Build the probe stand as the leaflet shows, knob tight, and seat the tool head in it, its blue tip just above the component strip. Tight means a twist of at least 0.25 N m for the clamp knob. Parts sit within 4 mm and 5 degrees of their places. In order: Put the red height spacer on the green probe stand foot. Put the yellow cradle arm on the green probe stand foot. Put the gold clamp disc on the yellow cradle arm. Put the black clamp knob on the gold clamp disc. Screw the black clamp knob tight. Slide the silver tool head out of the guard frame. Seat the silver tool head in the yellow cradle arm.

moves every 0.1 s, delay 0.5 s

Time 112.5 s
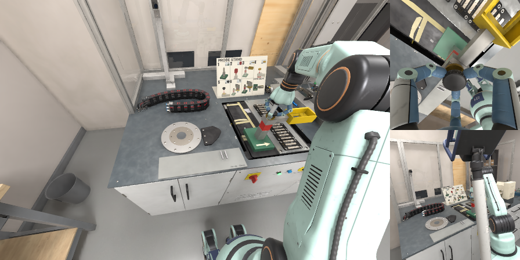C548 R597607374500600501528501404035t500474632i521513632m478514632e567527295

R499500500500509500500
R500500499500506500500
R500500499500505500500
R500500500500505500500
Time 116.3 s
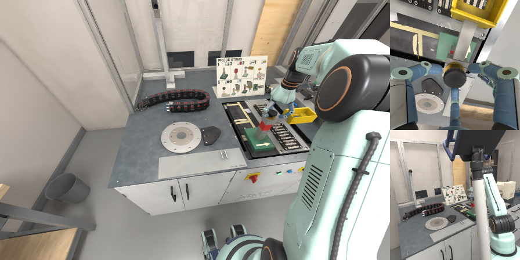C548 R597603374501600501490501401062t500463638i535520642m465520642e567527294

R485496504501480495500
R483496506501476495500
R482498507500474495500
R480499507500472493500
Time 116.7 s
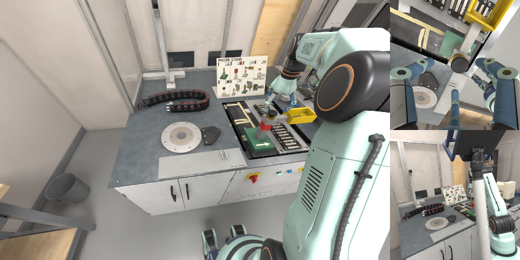C548 R594594376505600502508502400090t500447647i546526646m454527646e565525293

R479498506501471493500
R478498506501470493500
R479499506500470492500
R479499507500471492500
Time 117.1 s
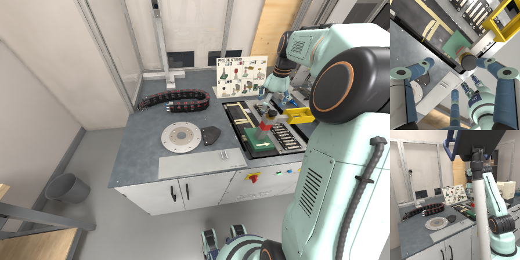C548 R587592378511599506541501409090t500447647i546527646m454527646e561524291

R478499507500471492500
R478500507500471491500
R478500507500471490500
R478500507500471490500
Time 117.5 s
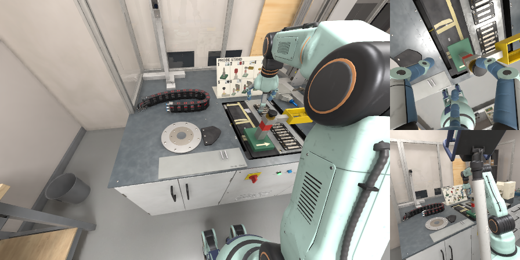C548 R578592381518598513576495435090t500447647i546527646m454527646e557522289

R477500508500470490500
R478500508501471490500
R477501509502471489500
R477502509502472489500
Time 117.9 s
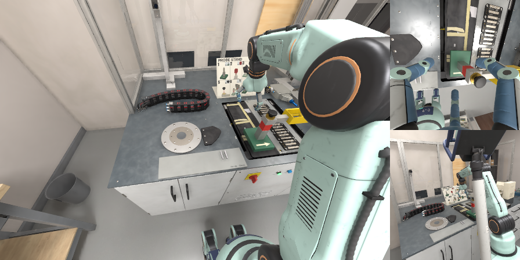C548 R569592385523595522595483473090t500447647i546527646m454527646e553520286

R476503510502472488500
R476504511502472489500
R475505511502471489500
R475506510502471489500
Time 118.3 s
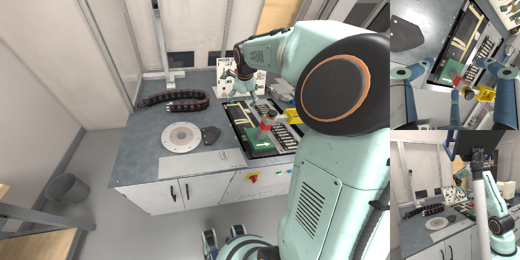C548 R559592389526591533593467516090t500447647i546527646m454527646e549519284

R475507509501471489500
R476508509500471490500
R476508509500471490500
R476508507500471489500
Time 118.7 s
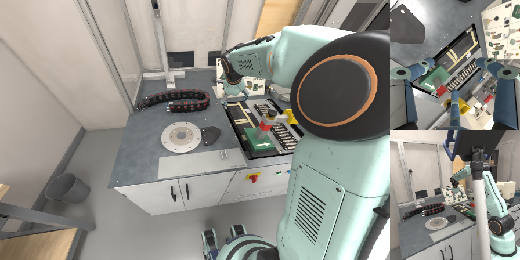C548 R549593394525585547571451551090t500447647i546527646m454527646e547518282

R477507506500471488500
R478507506501471488500
R478506506501472489500
R478505506502472488500
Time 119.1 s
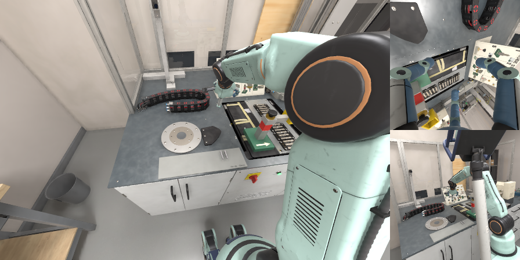C548 R538596398516581557534442574090t500447647i546527646m454527646e545518282

R478504506503472487500
R479504506503473487500
R480503507503475488500
R481502507504479489500
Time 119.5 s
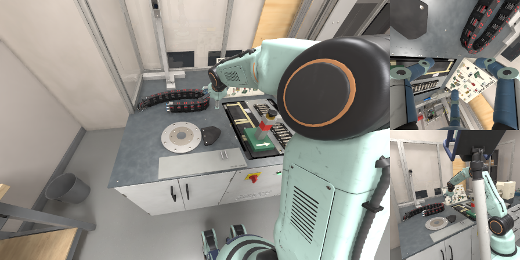C548 R527599401505579562489439579090t500447647i546527646m454527646e543519284

R481502506504482491500
R481501506503487493500
R482501506502491495500
R489501504501495497500
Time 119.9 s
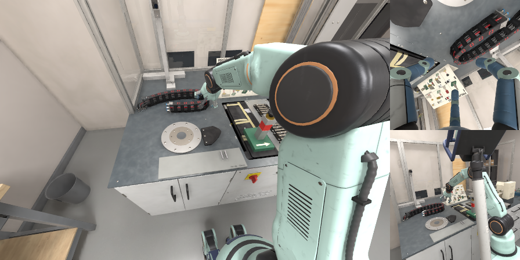C548 R518600404494576564448443563090t500447647i546527646m454527646e542521286

hold
hold
hold
hold
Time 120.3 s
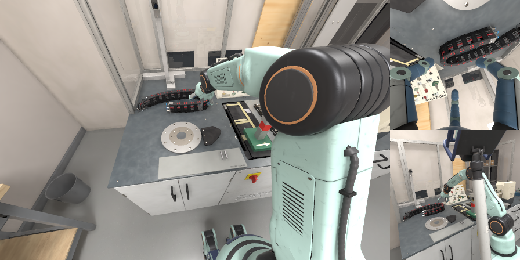C548 R509601407489574566428448546090t500447647i546527646m454527646e540523289

B500498500
B500495500
B500493500
B501491500
B501488500
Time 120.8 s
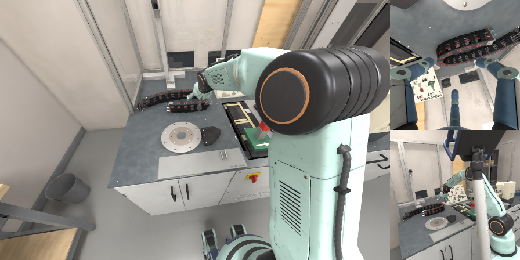C548 R507601407488574566426449544090t500447647i546527646m454527646e539524290

B501486500
B501484500
B501482500
B501479500
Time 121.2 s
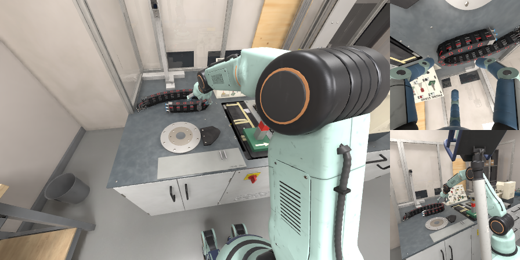C548 R507601407488574566426449544090t500447647i546527646m454527646e539524290

B501477500
B501475500
B502474500
B502473499
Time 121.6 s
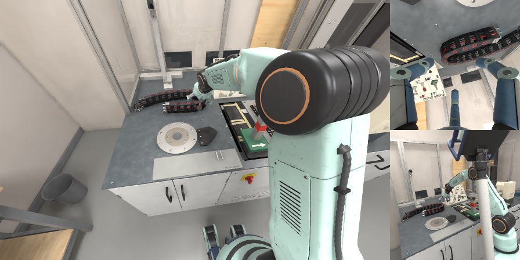C548 R507601407488574566426449544090t500447647i546527646m454527646e539524290

B502470499
B502469500
B502467500
B502466500
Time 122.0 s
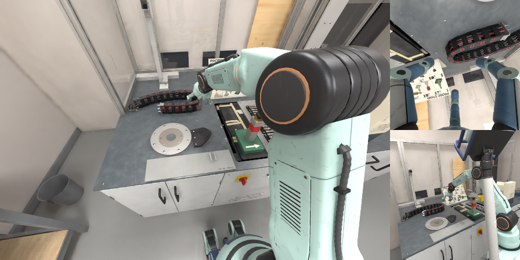C548 R508601407488574566426449544090t500447647i546527646m454527646e539524290

B502465500
B502464500
B502463500
B502461500
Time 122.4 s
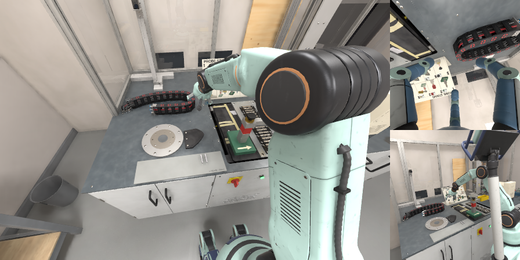C548 R508601407488574566426449544090t500447647i546527646m454527646e539524290

B502461500
B502460499
B502460499
B502460500
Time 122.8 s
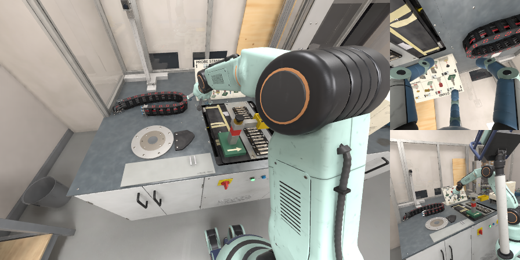C548 R507601407488574566426449544090t500447647i546527646m454527646e539524290

B502460500
B503460500
B503460500
B502460500
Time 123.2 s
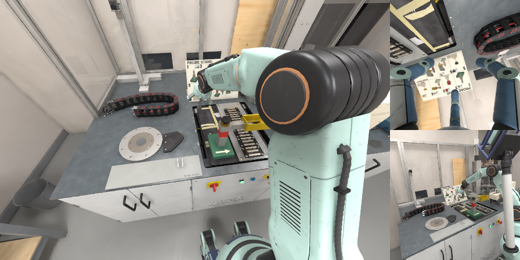C548 R507601407488574566426449544090t500447647i546527646m454527646e539524290

B502460500
B502460500
B502461500
B502462499
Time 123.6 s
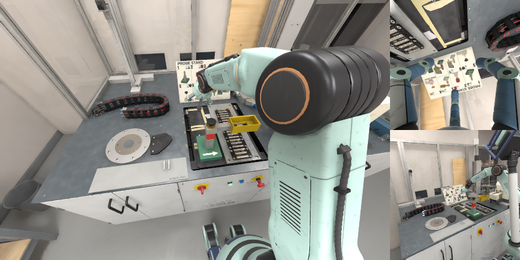C548 R507601407488574566426449544090t500447647i546527646m454527646e539524290

B502464499
B502465500
B502465500
B502467500
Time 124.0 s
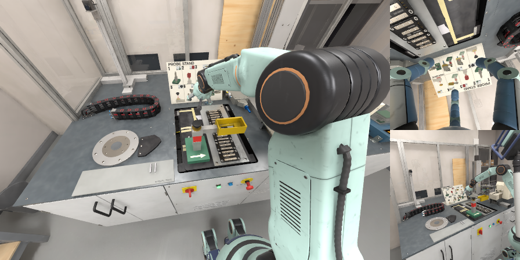C548 R507601407488574566426449544090t500447647i546527646m454527646e539524290

B502469500
B502470500
B502472500
B501474500
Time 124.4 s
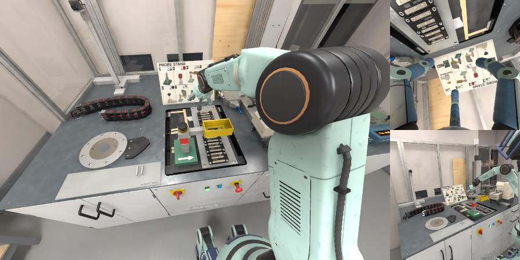C548 R507601407488574566426449544090t500447647i546527646m454527646e539524290

B501476500
B501478500
B501480500
R499500500 B501481500
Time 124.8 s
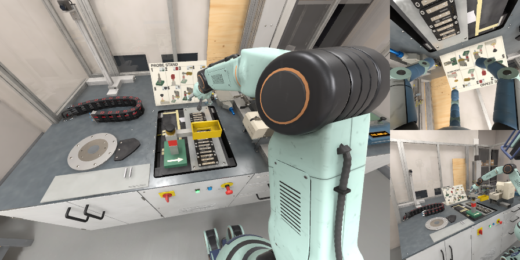C548 R508601407488574566426449544090t500447647i546527646m454527646e539524290

B501484500
B501486500
B501488499
B501491499
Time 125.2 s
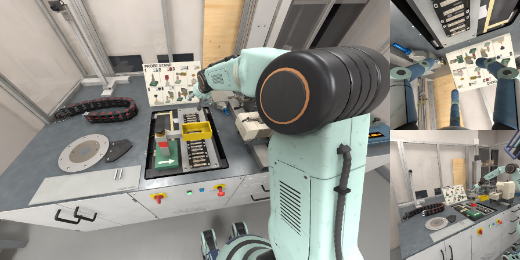C548 R507601407488574566426449544090t500447647i546527646m454527646e539524290

B501493500
B500495501
hold
B500498500
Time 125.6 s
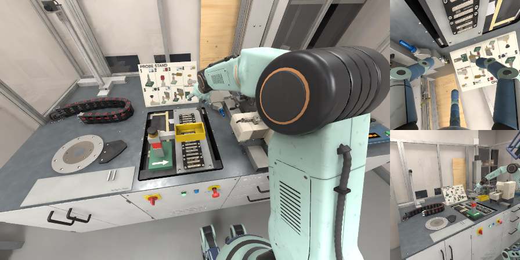C548 R507601407488574566426449544090t500447647i546527646m454527646e539524290

B502493500
B503486500
B505480500
B506474500
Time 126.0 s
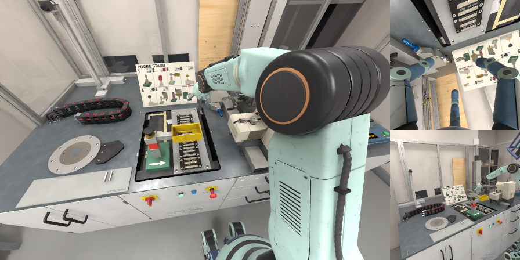C548 R507601407488574566426449544090t500447647i546527646m454527646e539524289

B507470500
B507467500
B508466500
B508465500
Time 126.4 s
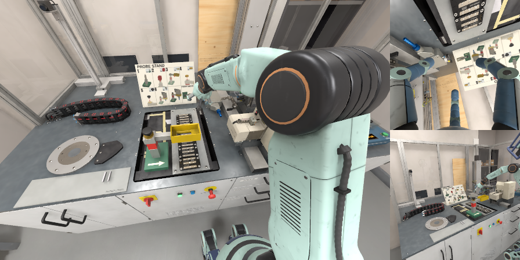C548 R508601407488574566426449544090t500447647i546527646m454527646e540523290

B508466500
B507468500
B506473500
B505477500
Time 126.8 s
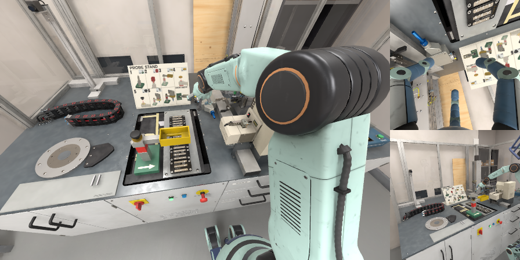C548 R507601407488574566426449544090t500447647i546527646m454527646e539524290

B504482500
B503488500
hold
hold
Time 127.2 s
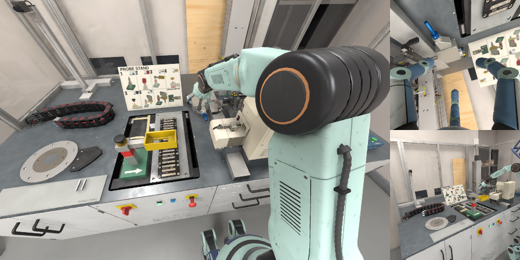C548 R507601407488574566426449544090t500447647i546527646m454527646e539524289

hold
hold
hold
hold
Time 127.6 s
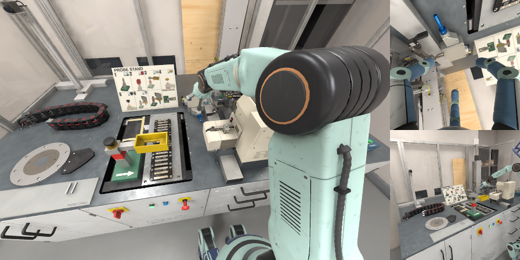C548 R507601407488574566426449544090t500447647i546527646m454527646e539524289

hold
R498508508499498497500
R496517518498496494500
R494527528498494491500
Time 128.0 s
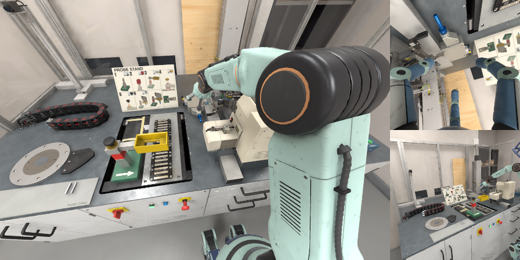C548 R507601407488574566426449544090t500447647i546527646m454527646e539524290

R492532532498493489500
R493537533498493489500
R494539530498494491500
R496539525499496494500
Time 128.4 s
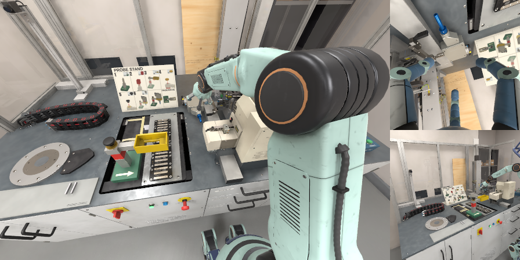C548 R507602409489575566424451543090t500447647i546527646m454527646e539525291

R498536520500498497500
R500529514
R500521509
R500511504
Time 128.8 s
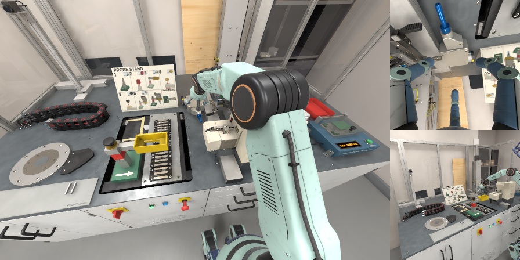C548 R504615421494579562414464537090t500447647i546527646m454527646e533538305

hold
hold
hold
hold
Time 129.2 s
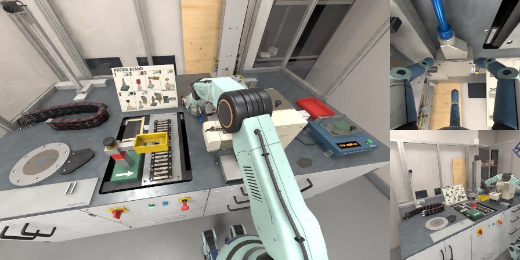C548 R503631430496580560411470534090t500447647i546527646m454527646e530553315

hold
hold
R499508504
R498516509
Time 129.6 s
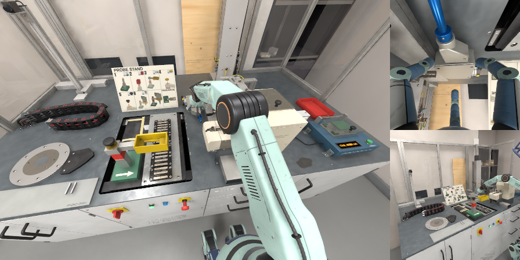C548 R503634432496580560411470534090t500447647i546527646m454527646e530555316

R499520512
R499519511
R499516509501500500500
R499513508
R499510507
R500509505
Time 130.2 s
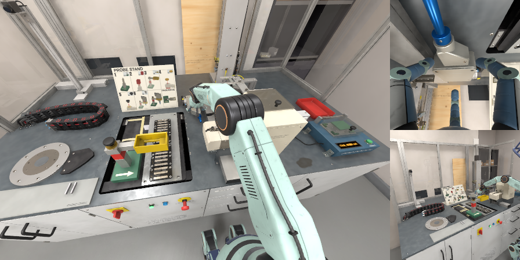C548 R503638434496580560411470534090t500447647i546527646m454527646e529558318

R500505502
hold
hold
hold
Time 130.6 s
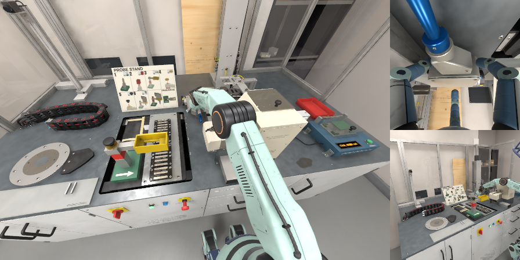C548 R502645438496579561411470534090t500447647i546527646m454527646e529566322

hold
Rt500511497i489494496m511494497
Rt500512497
Rt500512495i489494494m511494494
Rt500503501i492495499m508495499
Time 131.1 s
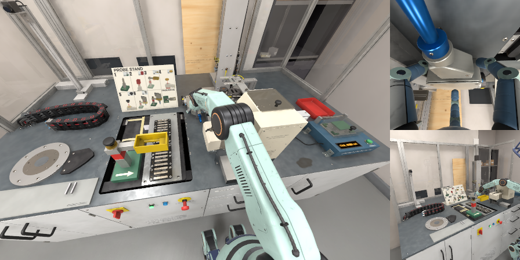C548 R502646439496579561411470534090t500447647i546527646m454527646e528569323

Rt500513500i481487496m517490497
Rt500523497i471481491m525485492
Rt500526494i469480488m526485490
Rt500527493i469480487
hold
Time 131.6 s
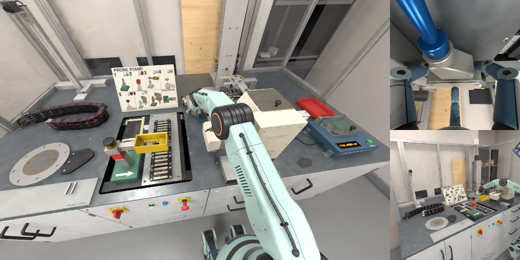C548 R502647439496579561411470534070t500455644i537523642m466520642e528569322

hold
R499502497498502500500t500527492i469479486m521488491
R497502493498503500500
R495501489498505500500
